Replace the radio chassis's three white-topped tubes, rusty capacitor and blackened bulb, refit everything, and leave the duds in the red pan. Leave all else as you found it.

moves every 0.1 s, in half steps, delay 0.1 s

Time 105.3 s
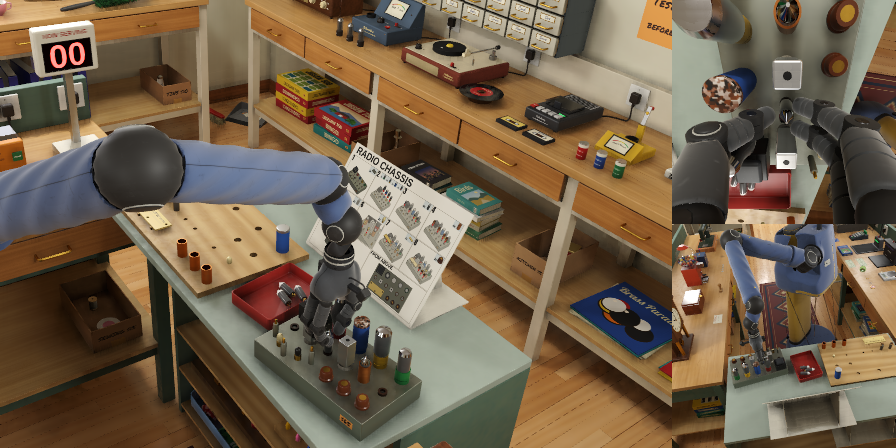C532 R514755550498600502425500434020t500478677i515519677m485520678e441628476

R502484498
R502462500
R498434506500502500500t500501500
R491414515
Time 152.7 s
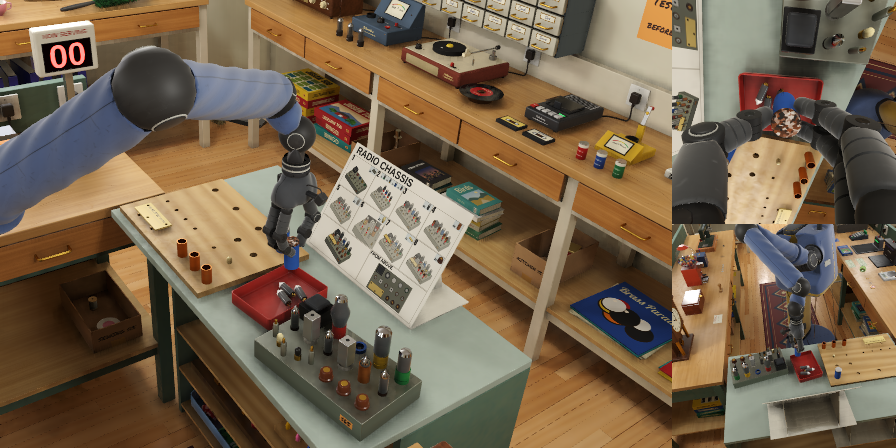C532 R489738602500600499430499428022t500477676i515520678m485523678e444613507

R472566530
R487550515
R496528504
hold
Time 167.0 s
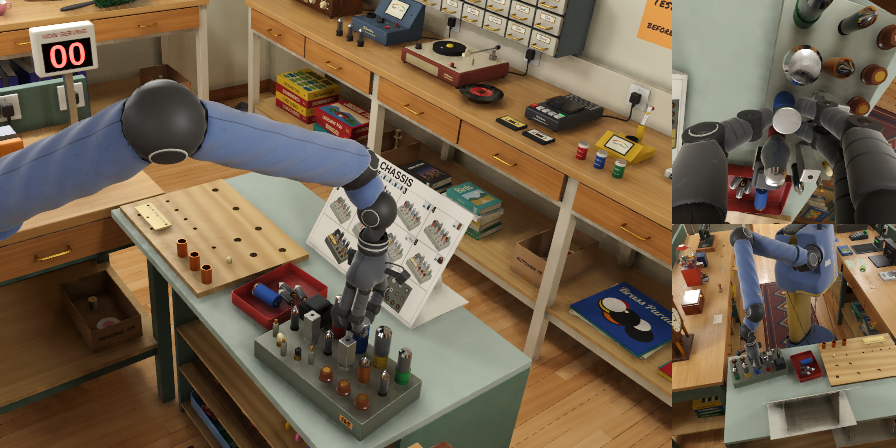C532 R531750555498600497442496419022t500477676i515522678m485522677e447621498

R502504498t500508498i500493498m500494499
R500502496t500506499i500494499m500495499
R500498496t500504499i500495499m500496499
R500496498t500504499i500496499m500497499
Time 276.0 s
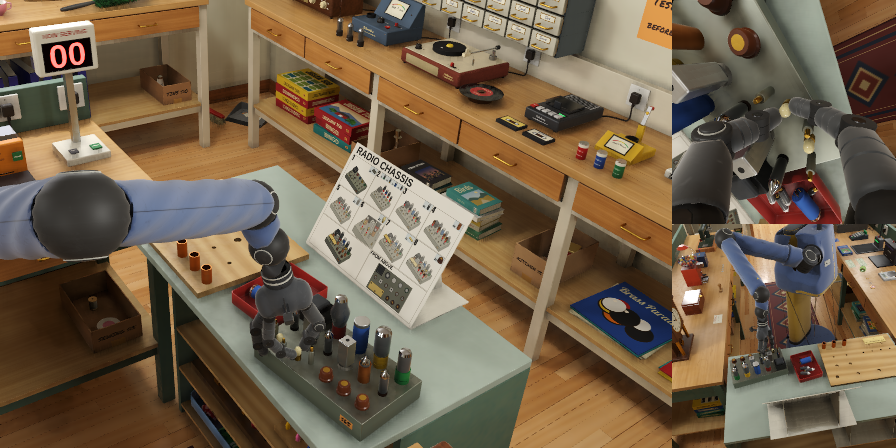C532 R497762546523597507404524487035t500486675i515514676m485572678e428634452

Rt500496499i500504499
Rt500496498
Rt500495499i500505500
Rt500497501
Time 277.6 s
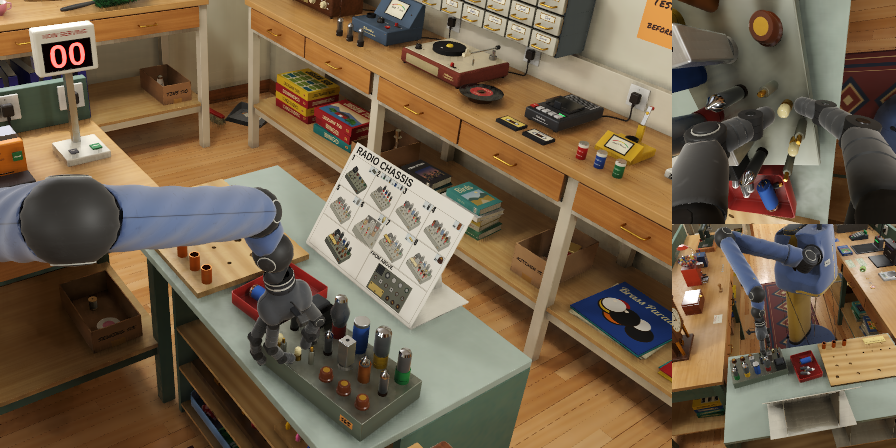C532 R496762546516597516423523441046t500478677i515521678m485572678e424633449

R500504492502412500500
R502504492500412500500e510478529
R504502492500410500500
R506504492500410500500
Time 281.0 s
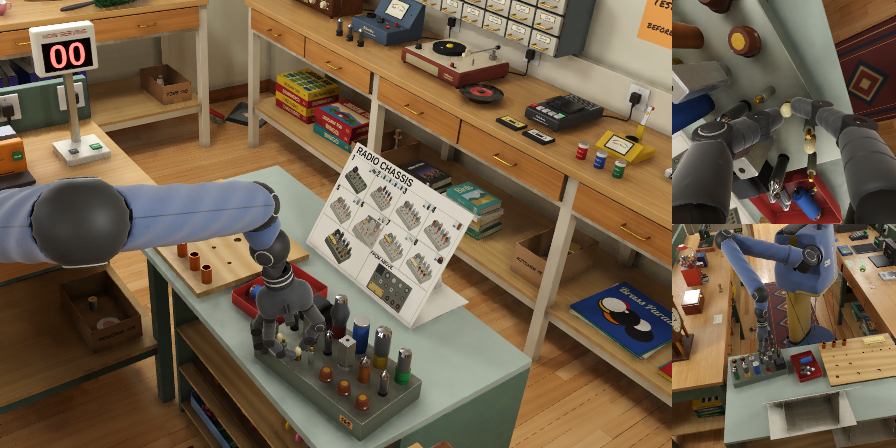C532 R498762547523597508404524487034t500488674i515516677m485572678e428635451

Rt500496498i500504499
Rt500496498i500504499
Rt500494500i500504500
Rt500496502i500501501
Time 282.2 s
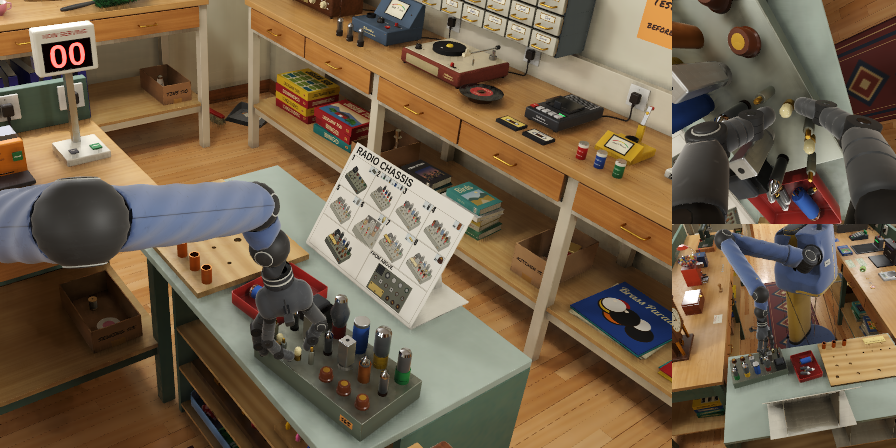C532 R498762546523597508404524486046t500478677i515521678m485572678e428635451

R496502494498426502500
R497502490498412502500
R499502490500412500500e490490497
R501504490502412500500e496490502
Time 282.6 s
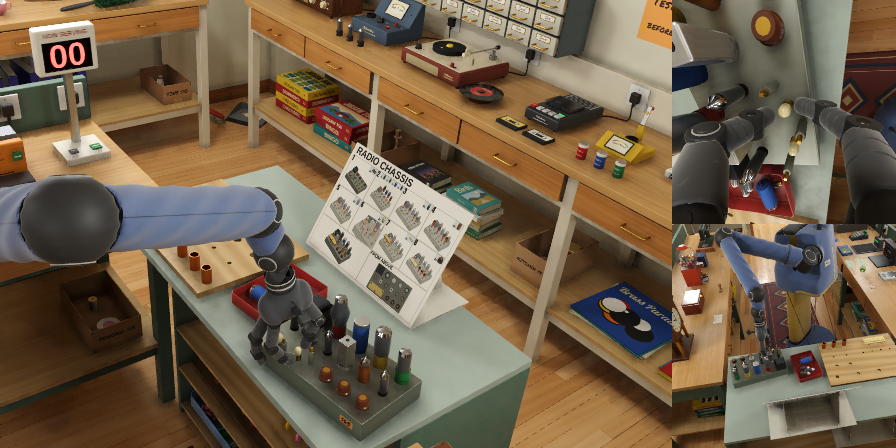C532 R496762546515597516424522439046t500478677i515521678m485572678e424633449

R502504492502412502500t500499500e505484514
R502504492500412502500e514476533
R504504492502410500500
R504502492502408500500
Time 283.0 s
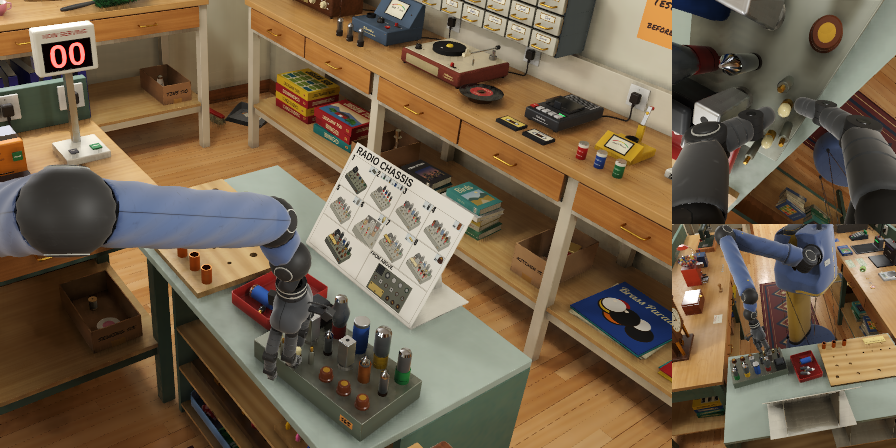C532 R496762545501597523478522405046t500478676i515521678m485572678e426628453

R504502494502430500500
R502504496500466500500
hold
R502502496
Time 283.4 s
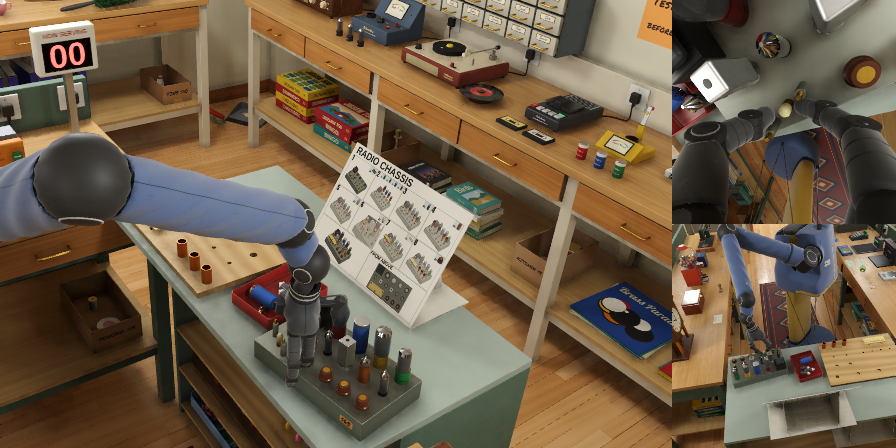C532 R496762544492597522518523404046t500478676i515521678m485572678e428624460

hold
Rt500511497i500491497
Rt500512496
Rt500511496i500491497
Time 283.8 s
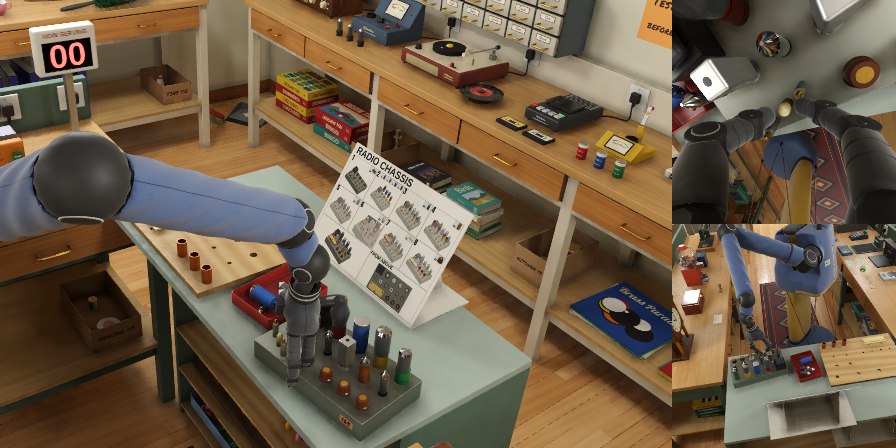C532 R496762544492597522518523404039t500483675i515517677m485572678e428624460

Rt500511496i500491497
hold
hold
hold
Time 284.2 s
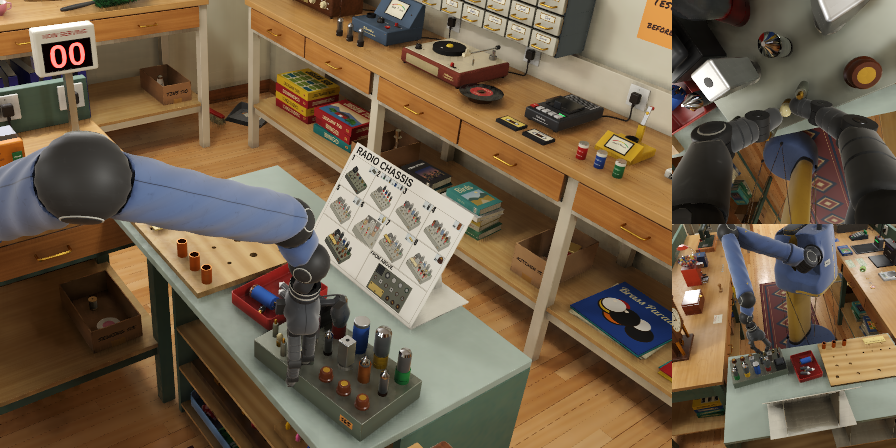C532 R496762544492597522518523404034t500487674i515515676m485572678e428624460

hold
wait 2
R502504498500540502500
R500504502500578502500e489536455
R500504502500590500500
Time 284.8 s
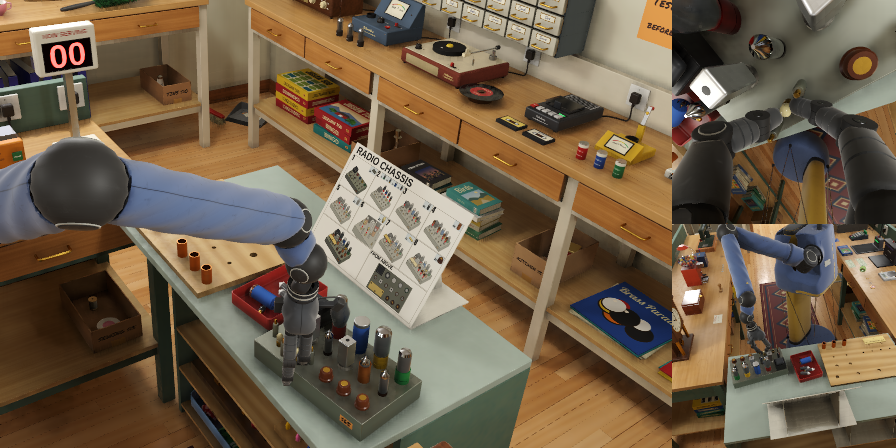C532 R496762545498597523490523403034t500487674i515515676m485572678e426628454

R502504502500590500500
R502504504500590500500
R502504504500590500500e508520495
R504504502500588500500
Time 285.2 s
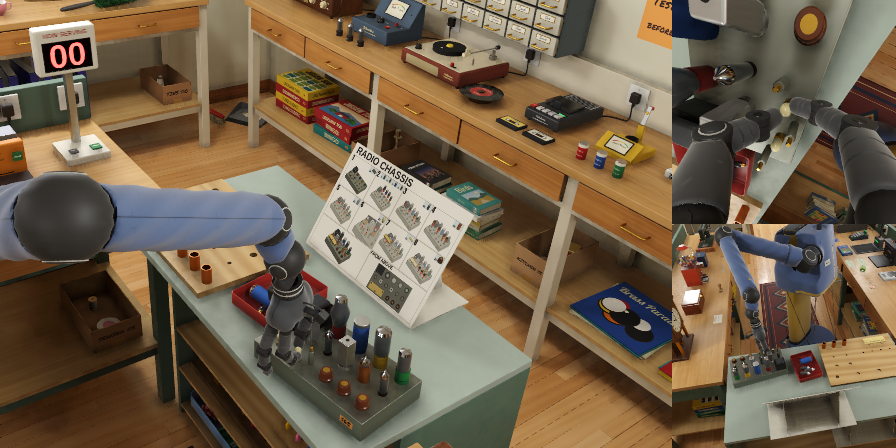C532 R496762546513597519431523431034t500487674i515515676m485572678e424634448

R504504502500588502500
R506504502500588502500
R506504502500568500500e530502532
R502504500500532500500
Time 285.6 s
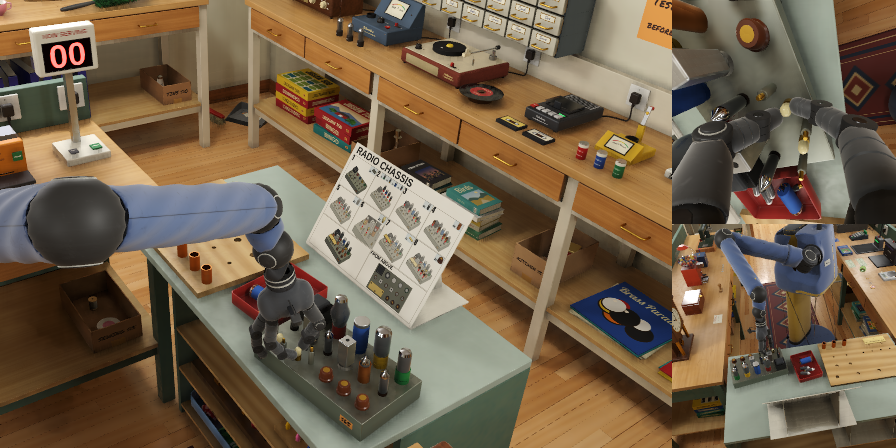C532 R497762546521597509404522483034t500488674i515515676m485572678e428635451

hold
hold
Rt500494500i500504499
Rt500496498
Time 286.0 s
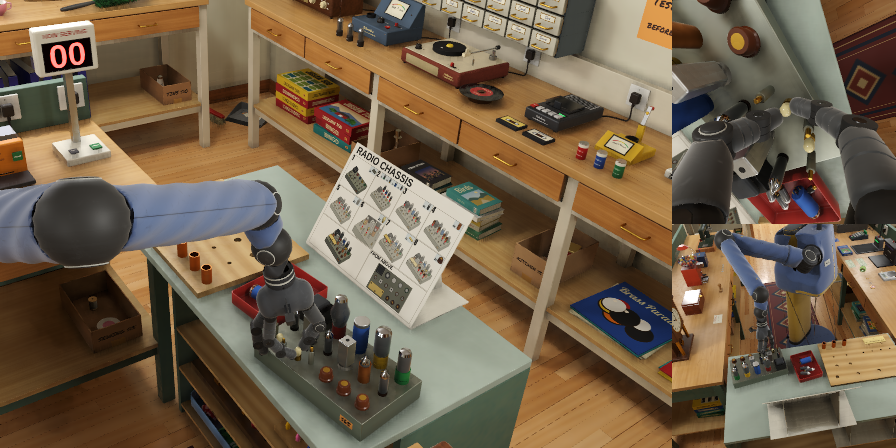C532 R497762546521597508403522486035t500486674i515516676m485572678e429635452

R502504498t500496498
Rt500495500i500506501
R502504498500500500500t500496502i500503501
Rt500497503i500501502
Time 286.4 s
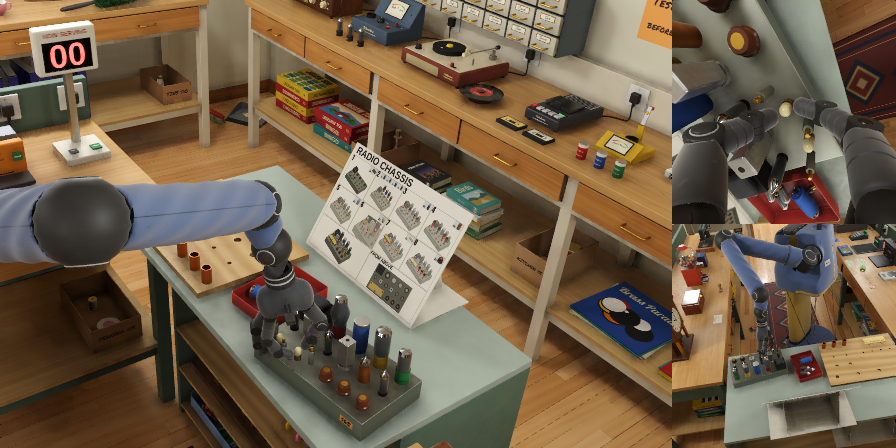C532 R497762547521597508404522486045t500480674i515522676m485572678e429635452

R502504498
Rt500499502
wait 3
R500504494498462500500
R497504490498426498500
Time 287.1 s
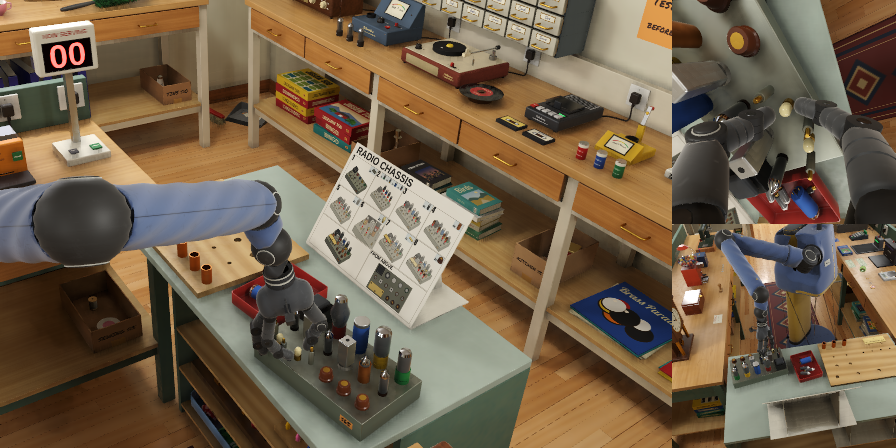C532 R497762546521597509406522475046t500478677i515521678m485572678e428635451

R497502488500414498500e481494485
R499502490502412500500e489494491
R500504492502412500500e498488506
R502504492500412500500e505482518
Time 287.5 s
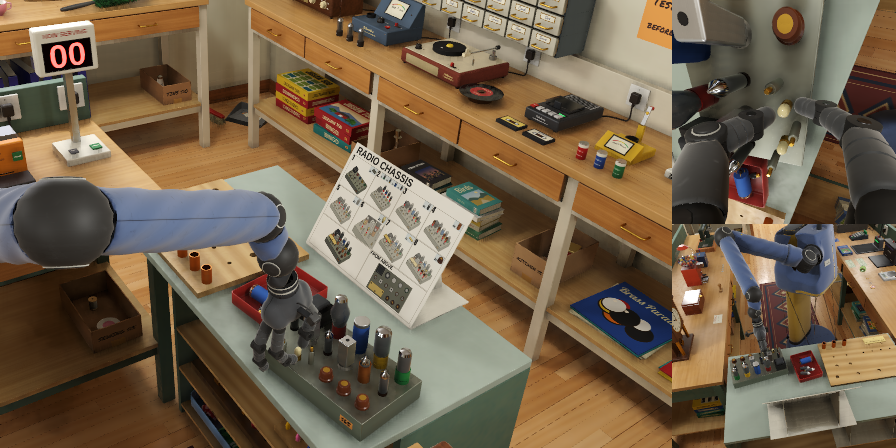C532 R496762545511597520441523423046t500479677i515521678m485572678e424633448

R503504490500412500500t500499500
R504504492502410502500
R504502492502408502500
R504502494502430500500
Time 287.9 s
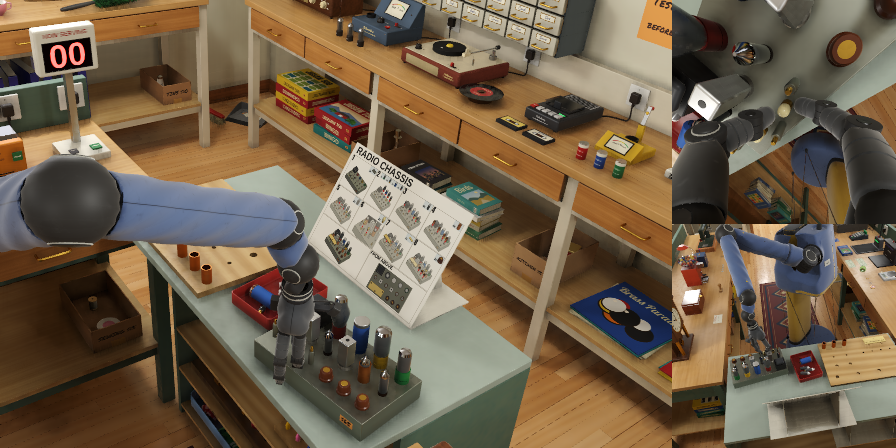C532 R496762544495597523503523403046t500478677i515521678m485572678e427626456

R502504496500468500500
R502502496500492500500
hold
hold
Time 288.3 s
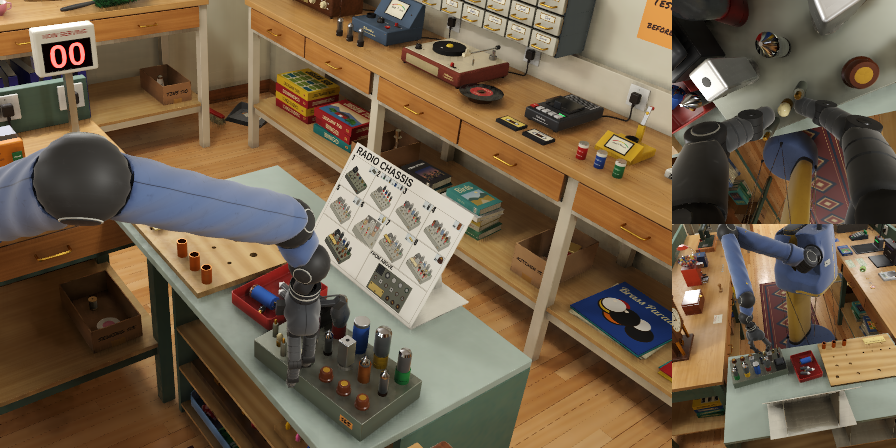C532 R496761543492597522518523404046t500478677i515521678m485572678e427624459

Rt500511497i500491497
Rt500512496
Rt500511496i500491497
R502504496t500511496i500492497
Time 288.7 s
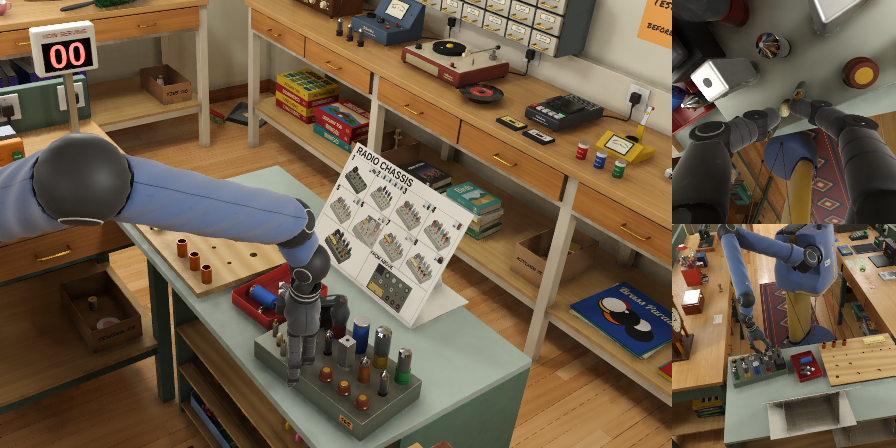C532 R496762544492597522518523404036t500485675i515514675m485572678e428624459

Rt500511495i500492496
hold
Ri500492497
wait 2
R502504498500538500500e495520476
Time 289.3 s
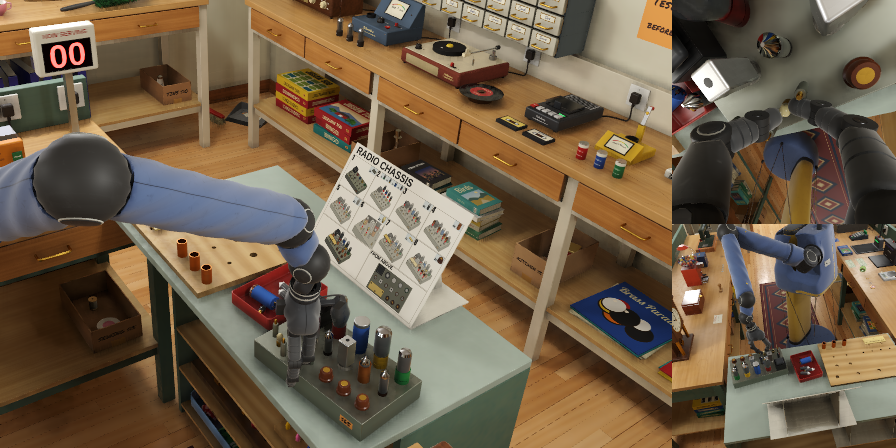C532 R496762544492597522518523404034t500486674i515514675m485572678e428624459

R500504500500578500500
R500504500500592500500
R500506502500590502500
R502504504500590502500e501526482
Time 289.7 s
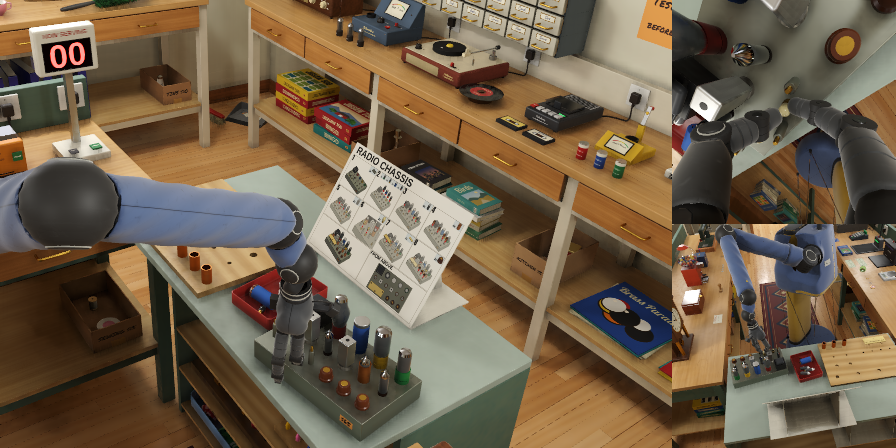C532 R496762545504597523466523409034t500487674i515513675m485572678e424631450

R502504504500590500500
R504506504500590500500
R504506504500588500500
R504506504500586500500t500507497e532504530
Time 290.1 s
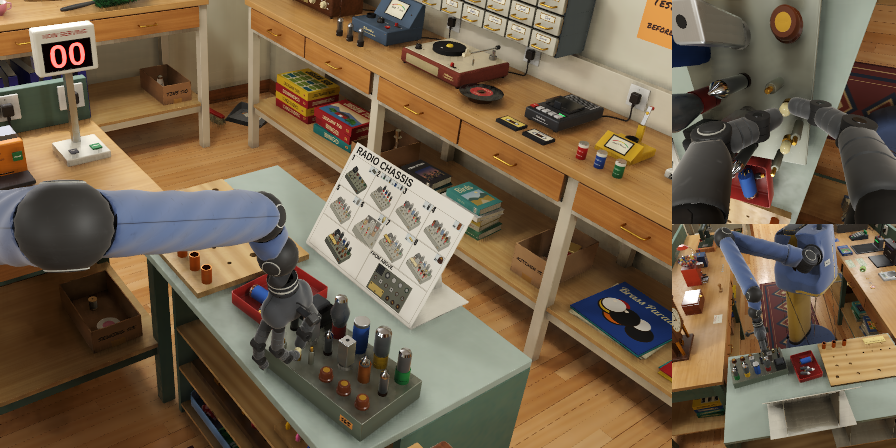C532 R497762546518597516417523450033t500488673i515514675m485572678e426635449

R504506502500568502500
R504506498500536502500
hold
hold
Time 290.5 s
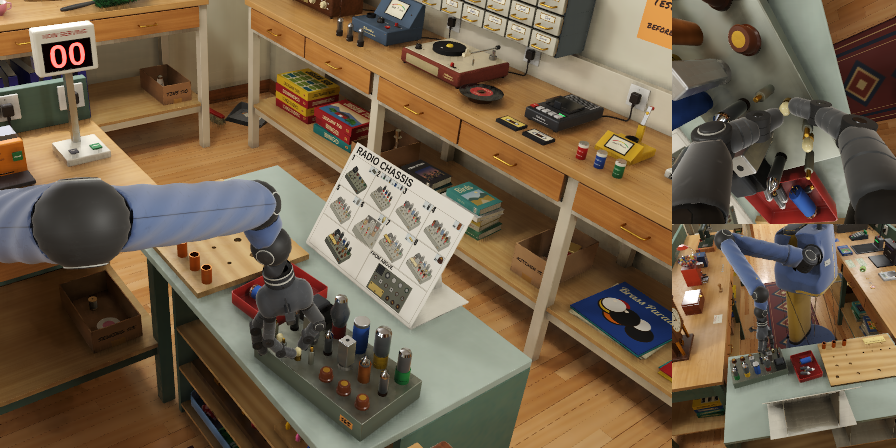C532 R497761547522597508404523486032t500488673i515514675m485572678e429635451

Rt500495500i500504499
hold
Rt500495499i500504499
Rt500495500i500505500
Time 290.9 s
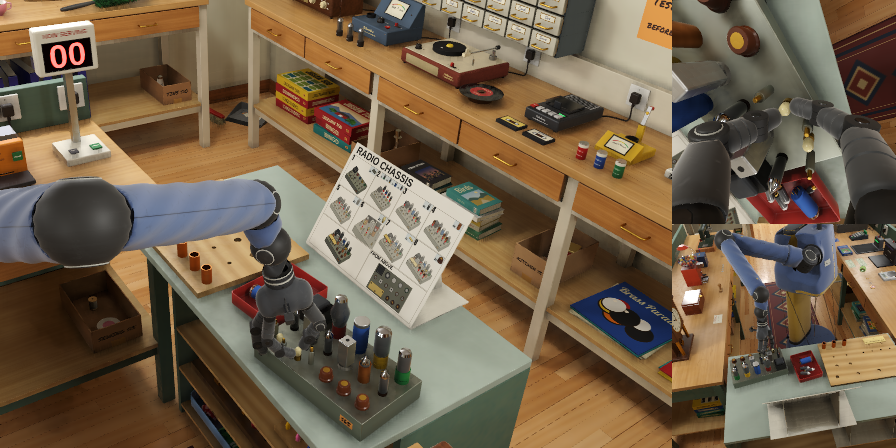C532 R497762546522597508404523486038t500484673i515517674m485572678e429635452

Rt500498500i500505501
Rt500498502i500502502
Rt500498503i500499501
Ri500498501
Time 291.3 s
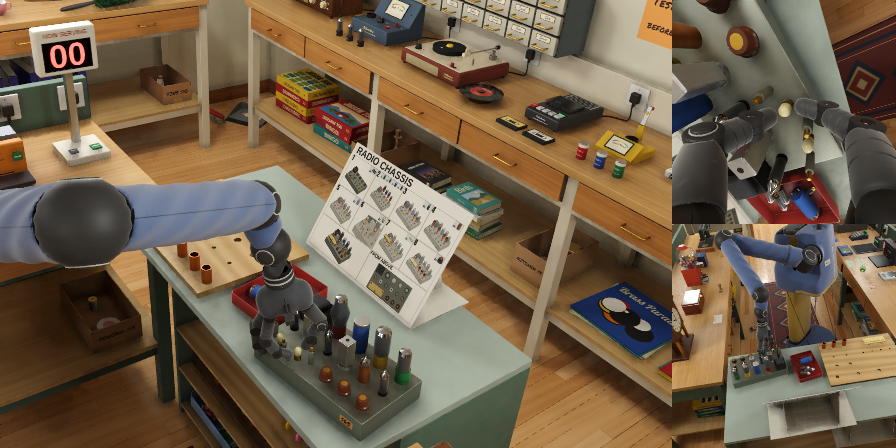C532 R497762546522597508404522486044t500479675i515520676m485572678e429635452

Rt500498502i500499501
hold
Ri500500502
Ri500501501
R502504498500494500500
R500504496500462500500
R498502492500430498500
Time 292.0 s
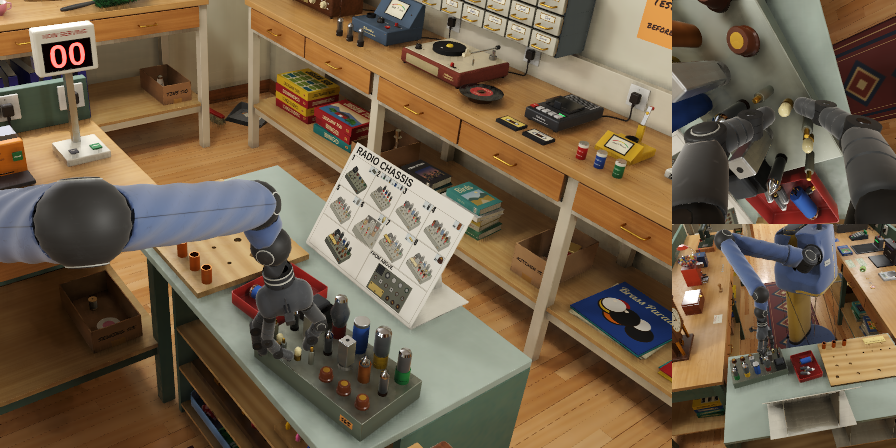C532 R497762547521597509405522481046t500478676i515521678m485572678e428635451

R497502490500416498500e483494487
R499502490500412500500e488494493
R500504492502412500500e496488506
R502504494502412500500e503482518
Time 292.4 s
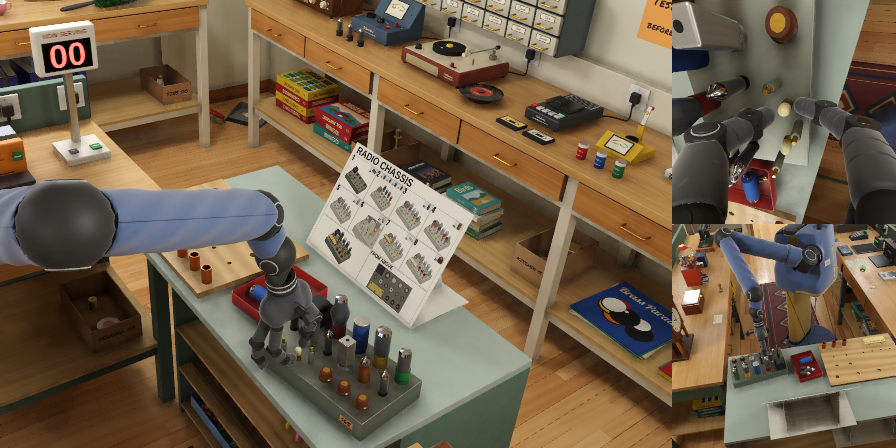C532 R496762545513597519435523428046t500478676i515521678m485572678e424633448

R502504492500412500500
R505504490500410502500
R504502492500408502500e527466556
R504504494502430500500e523474548
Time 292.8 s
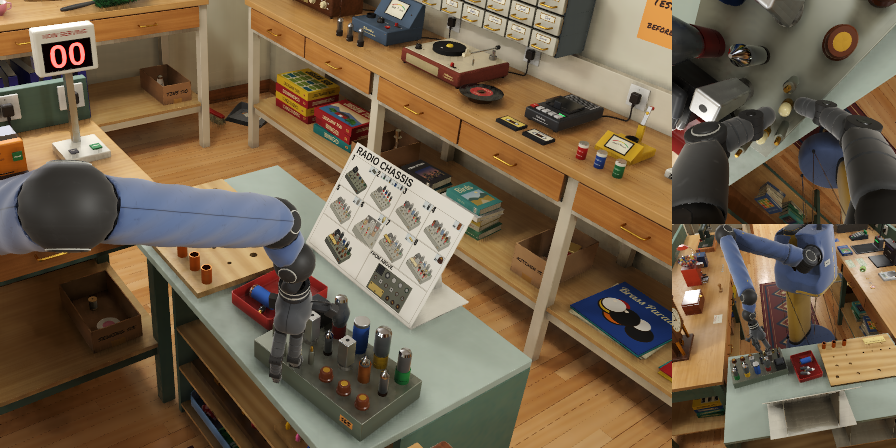C532 R496762544497597523495523403046t500478676i515521678m485572678e427627456

R504504496502466500500
hold
hold
hold
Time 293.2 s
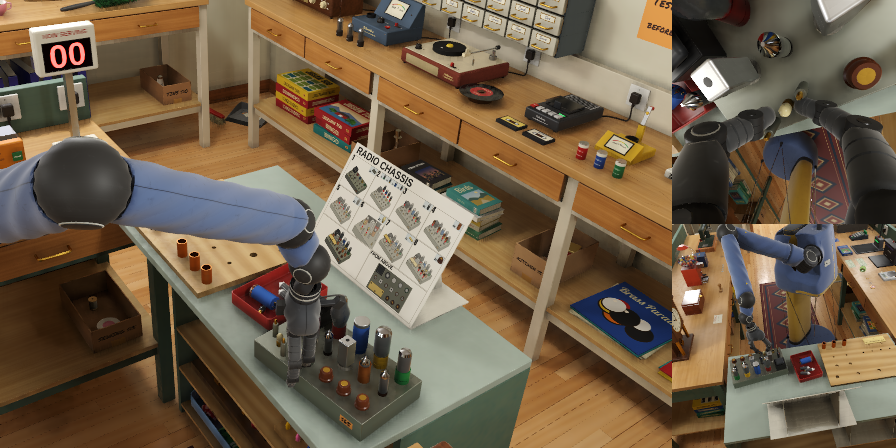C532 R496762544492597522518523404046t500478676i515521678m485572678e428625459

Rt500521493i500482493
Rt500522492
Rt500521492i500483492
Rt500521491i500483492
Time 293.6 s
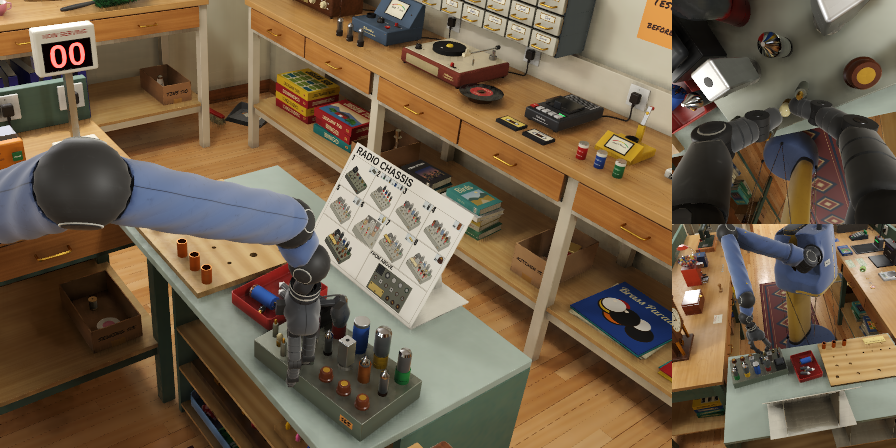C532 R496762544492597522518523404033t500488674i515515675m485572678e428625459

hold
Ri500482492
hold
Ri500481491
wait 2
R502506496500540500500
R500506498500578500500
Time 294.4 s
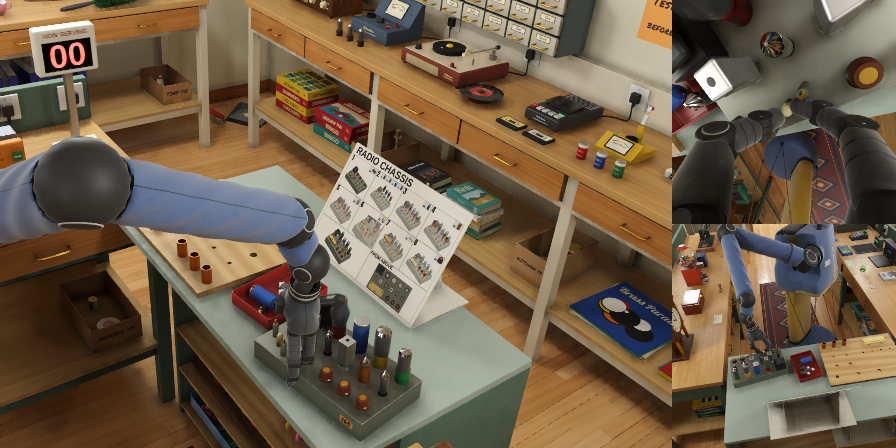C532 R496762544493597523514523404032t500490674i515516675m485572678e427627456

R500506498500590500500e489536457
R502506500500590502500
R504506502500592502500
R506506502498592500500
